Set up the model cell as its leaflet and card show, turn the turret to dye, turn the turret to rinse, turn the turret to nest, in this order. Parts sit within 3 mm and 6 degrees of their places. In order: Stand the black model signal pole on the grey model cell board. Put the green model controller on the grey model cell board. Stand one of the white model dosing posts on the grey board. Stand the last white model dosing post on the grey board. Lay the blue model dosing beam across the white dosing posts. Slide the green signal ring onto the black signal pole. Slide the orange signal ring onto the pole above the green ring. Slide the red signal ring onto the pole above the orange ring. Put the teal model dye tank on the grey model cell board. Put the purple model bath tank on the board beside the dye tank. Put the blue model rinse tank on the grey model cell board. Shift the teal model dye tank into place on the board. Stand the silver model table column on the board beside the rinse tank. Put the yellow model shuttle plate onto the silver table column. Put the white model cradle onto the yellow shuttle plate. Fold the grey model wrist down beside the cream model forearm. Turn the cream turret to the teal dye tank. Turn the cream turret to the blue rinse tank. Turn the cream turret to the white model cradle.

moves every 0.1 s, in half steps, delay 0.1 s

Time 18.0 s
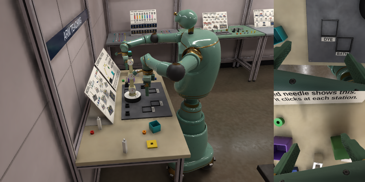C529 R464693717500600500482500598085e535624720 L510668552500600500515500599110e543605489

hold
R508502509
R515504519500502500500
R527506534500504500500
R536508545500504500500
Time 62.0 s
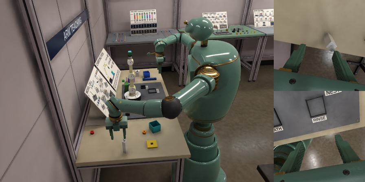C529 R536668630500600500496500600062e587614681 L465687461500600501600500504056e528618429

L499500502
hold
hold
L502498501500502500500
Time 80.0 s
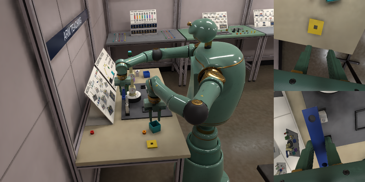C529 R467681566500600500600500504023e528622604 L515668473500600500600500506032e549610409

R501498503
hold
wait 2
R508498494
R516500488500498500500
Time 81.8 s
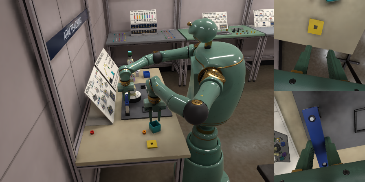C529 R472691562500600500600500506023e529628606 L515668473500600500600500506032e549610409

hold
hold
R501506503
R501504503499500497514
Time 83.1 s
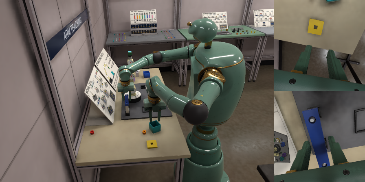C529 R472690562500600500600500506036e529628606 L515668473500600500600500506032e549610409

R543462509
R574474519500498500500
R599490525
R612502531501498498500
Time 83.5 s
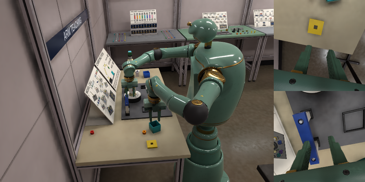C529 R481684564499600500600501507036e531625617 L515668472500600500600500506032e549610409

R610508537501498498503
R589510555
R563510581501498498503
R537512602
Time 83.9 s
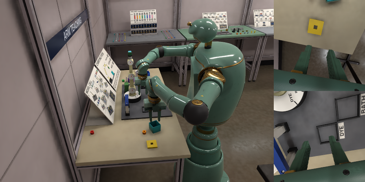C529 R503685573499600500600501508039e539627636 L515668472500600500600500506032e549610409

R518512617501498496504
R510510623501496498500
R508508622500496500503
R510508621
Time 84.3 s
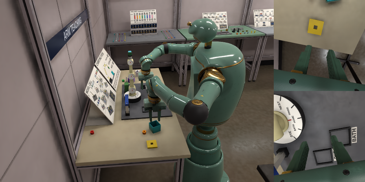C529 R508687597499600500600501510046e553626653 L515668473500600500600500506032e549610409

R508508622501498498504
R508510622
R508510622502498501503
R510508621
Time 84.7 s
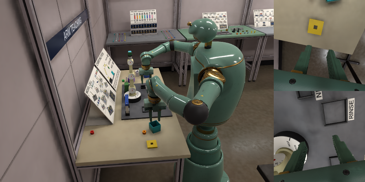C529 R510689624500600499599500511053e568624665 L515668473500600500600500506032e549610409

R510508621502498501503
R510508621
R510508621
R513508619500498500500
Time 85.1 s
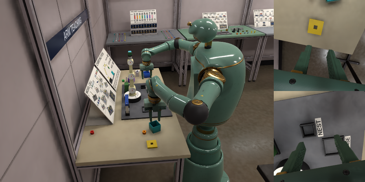C529 R512691650500600500599500513059e580623670 L515668473500600500600500506032e549610409

R513508619
R510508614
R509508605502498501500
R506506580
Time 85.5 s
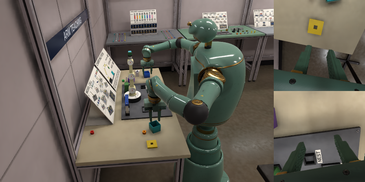C529 R515693676501600499599499514059e585623672 L515668473500600500600500506032e549610409

R503502549
R501500523
hold
hold
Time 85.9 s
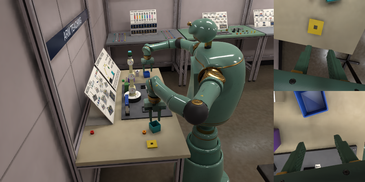C529 R516694689501600500599499515059e584624671 L515668473500600500600500506032e549610409

hold
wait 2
R501500498
hold
hold
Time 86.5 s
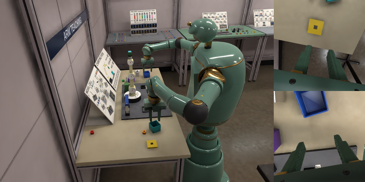C529 R516694689501600500599499515059e584624671 L515668473500600500600500506032e549610409

hold
B500498503
B500490511
B501480523
B502471535
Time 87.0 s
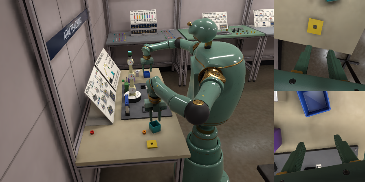C529 R514694689501600500599499516059e582624673 L516668472500600500600500507032e551610410

B503462544
B503456551
B504452558
B505449560
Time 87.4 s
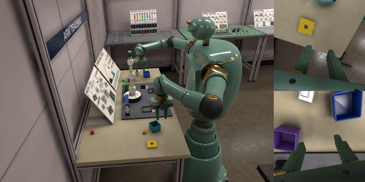C529 R496694691501600500596499529059e566624684 L526668477500600500598500520032e568610419

B504450559
B504453556
B503457550
B502464542
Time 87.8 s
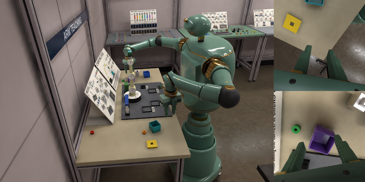C529 R471695691501600500589499545059e541624695 L538668485500600500593500537032e590610435

B502473531
B501483519
hold
hold
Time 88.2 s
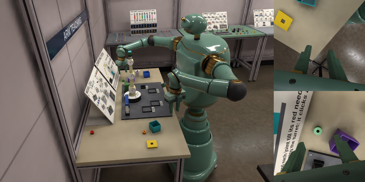C529 R457695688501600500584499554059e526624700 L544668491500600500589500546032e601610446

hold
hold
R499500502
hold
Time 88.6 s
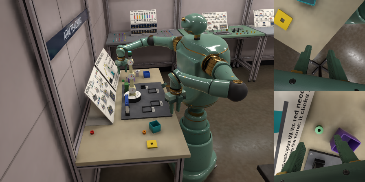C529 R457694688501600500584499554059e526624700 L544668490500600500589500546032e601610446

hold
hold
hold
hold
R500506500
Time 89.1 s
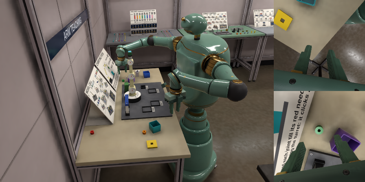C529 R457694688501600500584499554059e526624700 L544668490500600500589500546032e601610446

R500514500
R500524500
R501530498
R501528498
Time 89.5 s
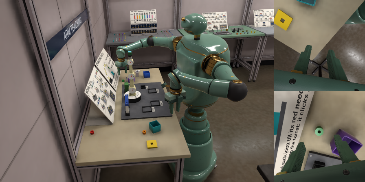C529 R457697688501600500584499554059e526625699 L544668490500600500589500546032e601610446

R500518500
R502508501499500502500
R502502501
hold
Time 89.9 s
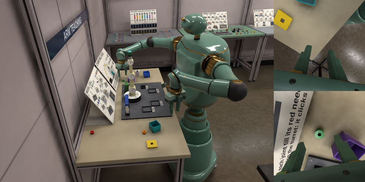C529 R457702688500600500584500554059e525627699 L544668490500600500589500546032e601610446

hold
R500508500
R500518500
R500532500
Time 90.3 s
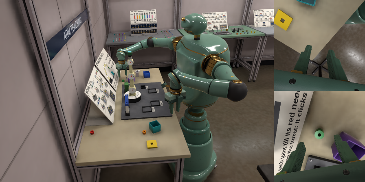C529 R457703688500600500584500554059e525627699 L544668490500600500589500546032e601610446

R500544500
R501544498
R502536501
R502522501500502500500
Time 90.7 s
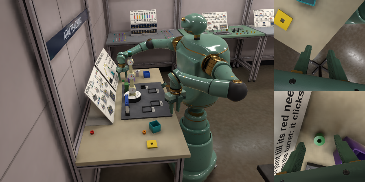C529 R457711688500600500584500554059e524631696 L544668490500600500589500546032e601610446

R500510500
R500504500
hold
hold
